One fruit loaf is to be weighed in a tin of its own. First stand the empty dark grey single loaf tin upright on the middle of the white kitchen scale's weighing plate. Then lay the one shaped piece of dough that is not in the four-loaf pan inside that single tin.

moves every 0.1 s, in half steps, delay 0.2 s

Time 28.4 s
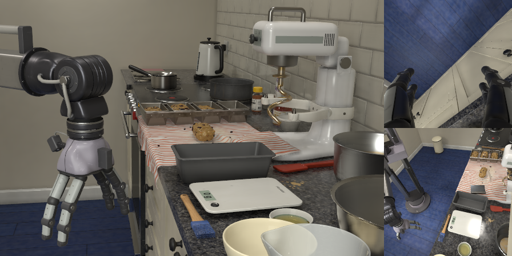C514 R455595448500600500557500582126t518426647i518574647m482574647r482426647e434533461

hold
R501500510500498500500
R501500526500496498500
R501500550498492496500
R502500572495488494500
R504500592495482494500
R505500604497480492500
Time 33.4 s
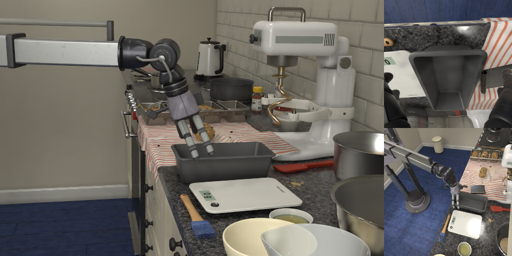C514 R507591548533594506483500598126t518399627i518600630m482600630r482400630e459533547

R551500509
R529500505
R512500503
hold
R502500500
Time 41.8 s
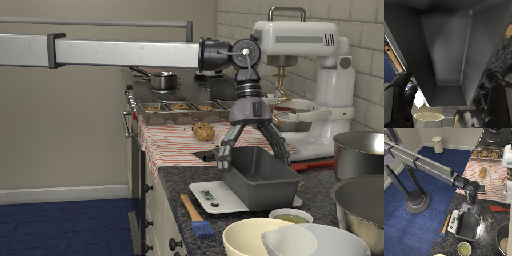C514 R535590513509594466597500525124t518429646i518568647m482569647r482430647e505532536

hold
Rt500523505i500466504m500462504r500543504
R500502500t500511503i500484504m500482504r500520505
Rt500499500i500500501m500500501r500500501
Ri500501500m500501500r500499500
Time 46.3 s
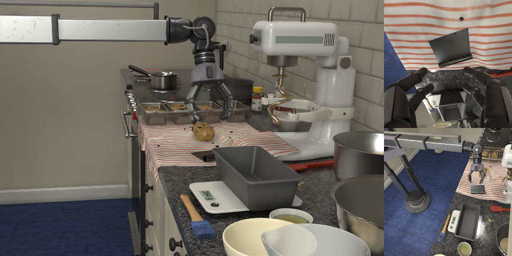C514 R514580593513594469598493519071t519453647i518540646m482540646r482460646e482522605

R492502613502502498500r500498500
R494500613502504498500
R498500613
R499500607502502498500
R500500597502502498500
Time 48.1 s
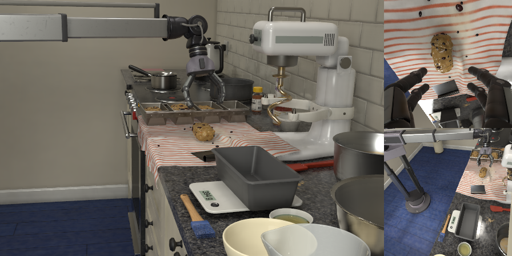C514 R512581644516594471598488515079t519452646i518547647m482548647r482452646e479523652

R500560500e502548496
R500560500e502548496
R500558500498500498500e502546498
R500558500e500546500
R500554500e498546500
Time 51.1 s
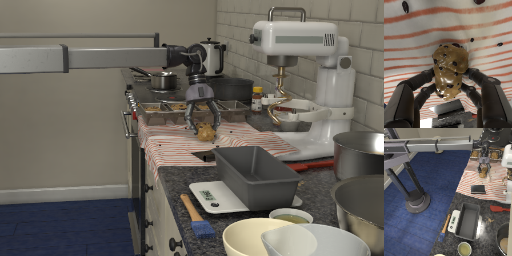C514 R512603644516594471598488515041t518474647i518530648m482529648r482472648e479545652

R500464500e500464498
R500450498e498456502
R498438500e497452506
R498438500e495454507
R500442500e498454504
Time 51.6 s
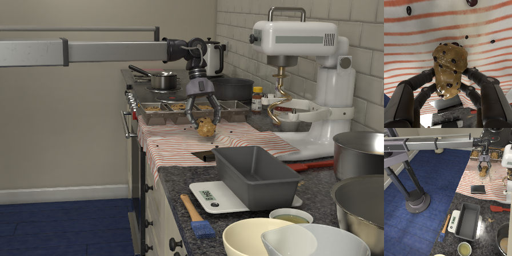C514 R513596643516594471598488515039t518474648i518529648m482527648r482472648e479537653

R500442498e500454500
R500442500e500454500
R500440502e498454502
R500442500e500454502
R500442500e500454500
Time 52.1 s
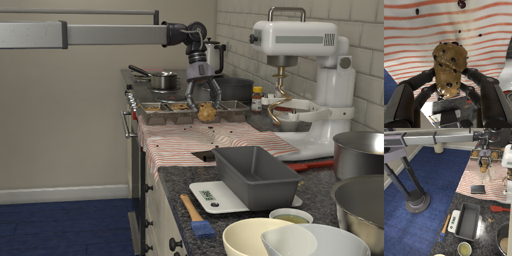C514 R512583644517594470598487515038t518475647i518529648m482527648r482473648e479524653

R498448500e500454498
R500456500e501456494
R500472498e503472494
hold
hold
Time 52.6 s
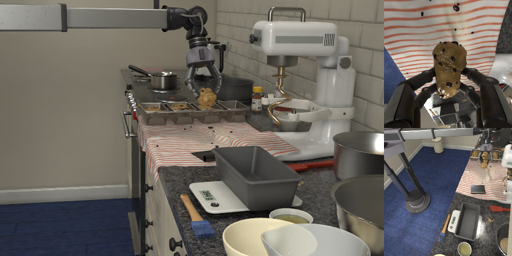C514 R513571643516594471598488515037t518475647i518528648m482527648r482473647e479513652

hold
hold
hold
R498500486
R499500468
R498498440
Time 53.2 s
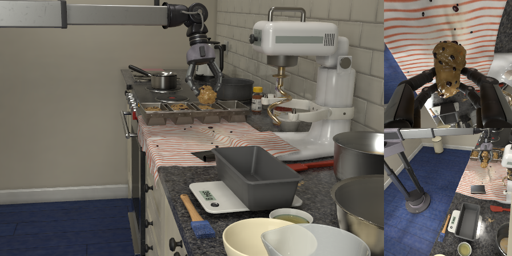C514 R512571643516594471598488515037t518475647i518528648m482526648r482474647e479513651

R497498420500498500500
R497500402
R500500389500496500500
R504498387
R504498387
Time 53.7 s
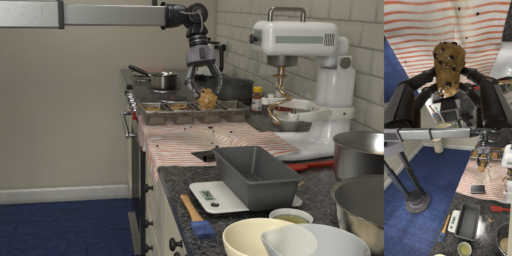C514 R512571625516594471598488516036t518475647i518527648m482526648r482474647e478513632

R506500389500498500500
R508500387
R512498388500498500500
R514498390500496500500
R516500390
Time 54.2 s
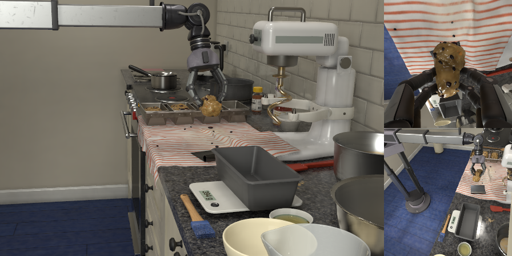C514 R513571598517594472598488518036t518476647i518527648m482526648r482474647e479513611

R516500390
R519500393498498500500
R521498393
R525500393500496500500
R527502395502496502500
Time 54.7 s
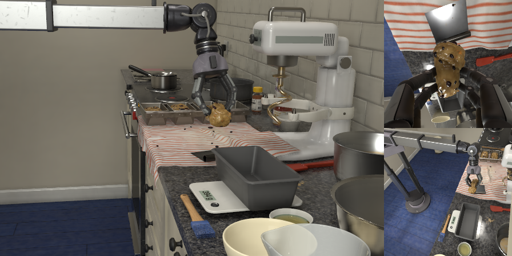C514 R518571570517594472597488520035t518476647i518527648m482525648r482474647e482513585

R529504396505498506500
R531504396505498508500
R533504392505496510500
R535504394505496510500
R536504402507498511500
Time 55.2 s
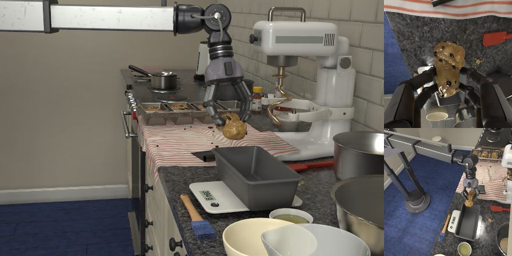C514 R525572543515596475597491523035t518476647i518527648m482525648r482475647e491513559

R533504414507498511500
R527504431505498508500
R519502452503498506500
R511500471
R506500485500500502500
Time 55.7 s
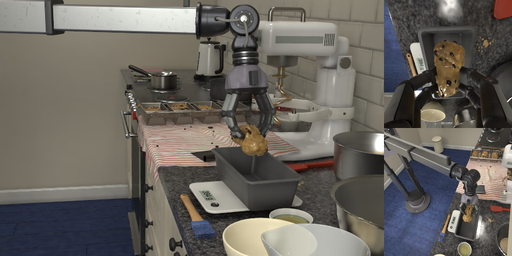C514 R533573518506598481597499525035t518476647i518527648m482525648r482475647e505513532

R502500496
hold
hold
hold
R500508502e500510498
R500524500e500526498
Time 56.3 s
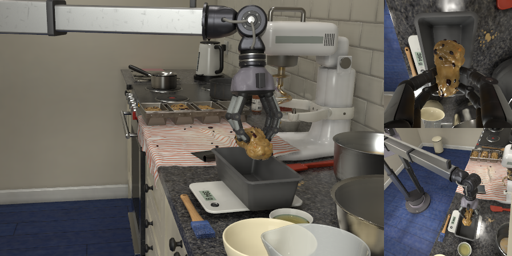C514 R535573515505598481597500525035t518476647i518527648m482525648r482475647e507513530

R500542500e502540496
R500556500e502548496
R500560500e501548494
R498558500500500500500e502548496
R498556500e500546498
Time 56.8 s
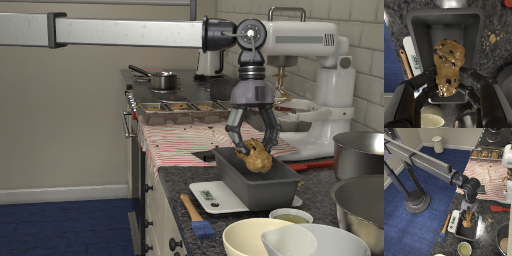C514 R535583515505598482597500525034t518476647i518526648m482525648r482475647e507523530

R500546500e500546504
R500528500e500530502
hold
hold
hold
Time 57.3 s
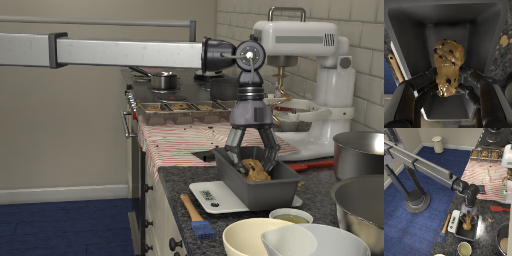C514 R535592515505598481597500525034t518476647i518526648m482525648r482475647e507531530

hold
Rt500494499i500505499m500506499r500494499
Rt500493499
hold
Rt500497500r500497500
hold
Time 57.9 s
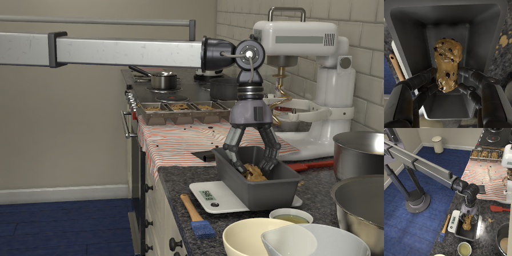C514 R535591515505598481597500525043t518471646i518530647m482529647r482471646e507531530

hold
Ri500502499
hold
Ri500503499
Ri500504500
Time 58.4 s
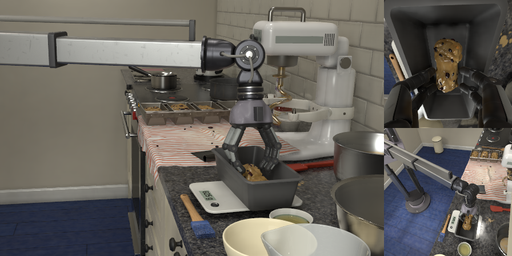C514 R534592515505598481597500525045t518469646i518530646m482531647r482469646e507531530

Ri500504501
Ri500505502
Ri500503502
R502490500i500502502e502490500
R502474500i500500501e502474500
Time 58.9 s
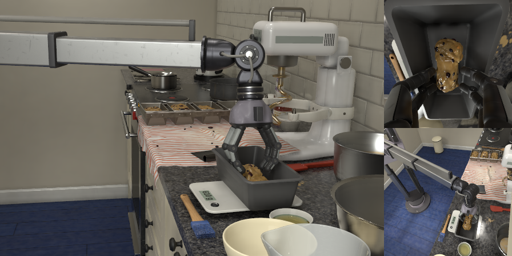C514 R534592515505598481597500525048t518469646i518533647m482531647r482469646e507531530

R500456500i500498499e502460502
R498450500i500496498e500454502
R500450500i500498498e500452500
R500462500e502462500
R500478500i500501500e500478500
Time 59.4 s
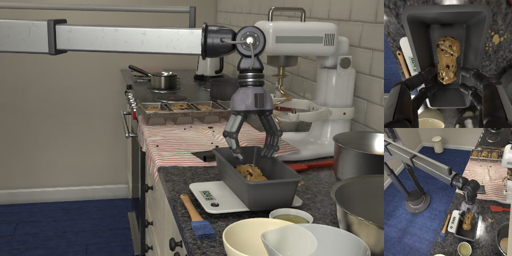C514 R535583515505598481597500525045t518469646i518530647m482531647r482469646e507524530

hold
hold
R486502503502500498500t500498500i500502500m500502500r500498500
R466500506504500496500t500492500i500507500m500507500r500492500
R441500510503500492500t500487500i500513500m500513500r500487500
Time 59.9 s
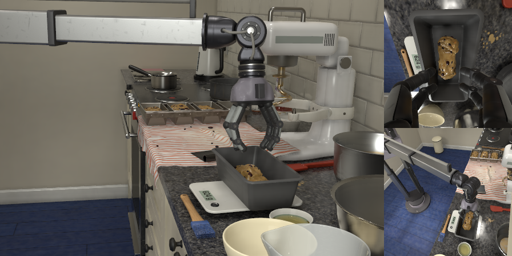C514 R535579515505598481597500525046t518469646i518531646m482531647r482469646e507519530

R423500512505500489500t500484500i500517500m500517500r500483500
R403500516506500485500t500483500i500519500m500519500r500482500
R393498518508500483500t500482500i500519500m500519500r500481500
R391496520508500483500t500484500i500519500m500519500r500481500
R393494520508498485500t500482500i500518500m500518500r500481500
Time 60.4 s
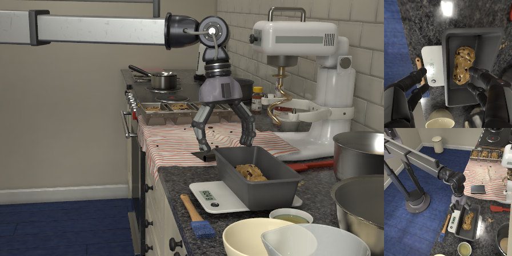C514 R513579519516598487596488525092t518446647i518554647m482554647r482447647e479519531

R397494519508498485500t500485499i500518497m500518497r500482497
R409494516507500487500t500483495i500517494m500517494r500483494
R429496512505500489500t500485492i500518490m500518490r500483490
R449498510503500492500t500481488i500519488m500519488r500481488
R470500505504500496500t500481486i500520487m500520487r500480487
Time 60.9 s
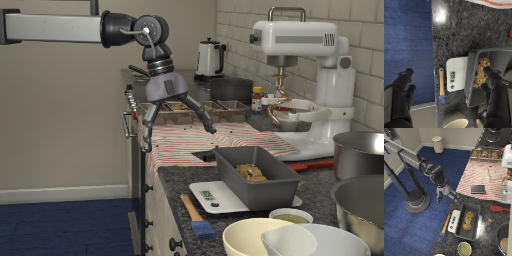C514 R491578523527596492594475524126t518422644i518578644m482578644r482422644e452519532

R484500502t500485488i500516490m500516490r500484490
hold
hold
Rt500499499
hold
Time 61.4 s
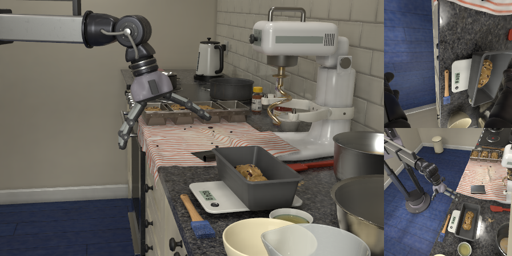C514 R485577524530595494593472524126t518400628i518603628m482603629r482398629e442519532

hold
hold
hold
hold
hold
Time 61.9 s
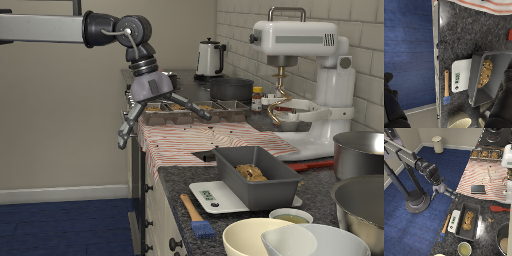C514 R485577524530595494593472524126t518399627i518603628m482603628r482398629e442519532

hold
hold
hold
hold
hold
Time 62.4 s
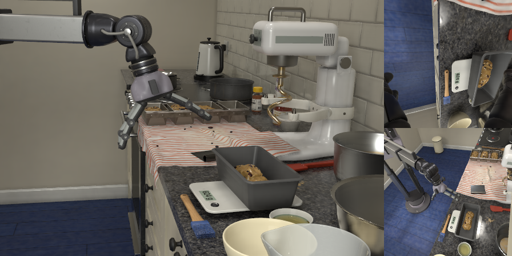C514 R485577524530595494593472524126t518399627i518603628m482603628r482398629e442519532

done
